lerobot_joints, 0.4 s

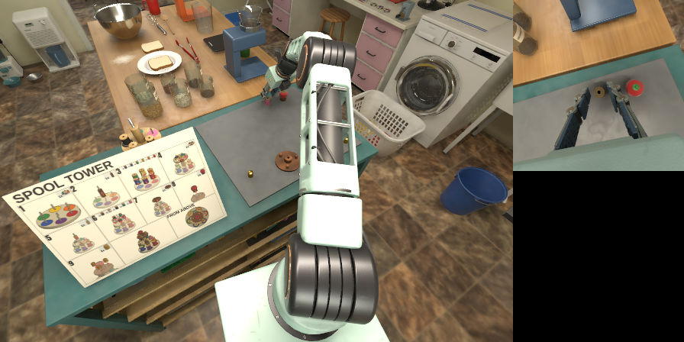R joints 24 68 9 52 14 36 -44, 794 -197 65, 49 10 -87, 22 -98 1, 40. Torso joints 429. Base. Head -18 54. Camera -11 113 696, 56 -18 -81, -30 -95 0
{"j1.pos": 23.7, "j2.pos": 67.6, "j3.pos": 8.9, "j4.pos": 52.4, "j5.pos": 13.9, "j6.pos": 35.7, "j7.pos": -44.4, "grip.pos": 29, "t1.pos": 429.5, "forward.pos": 0.0, "left.pos": 0.0, "turn_left.pos": 0.0, "pan.pos": -17.6, "tilt.pos": 54.4}

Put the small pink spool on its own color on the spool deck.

{"j1.pos": 23.6, "j2.pos": 69.6, "j3.pos": 9.2, "j4.pos": 52.3, "j5.pos": 14.0, "j6.pos": 33.9, "j7.pos": -45.0, "grip.pos": 12, "t1.pos": 429.5, "forward.pos": 0.0, "left.pos": 0.1, "turn_left.pos": 0.0, "pan.pos": -17.5, "tilt.pos": 54.3}
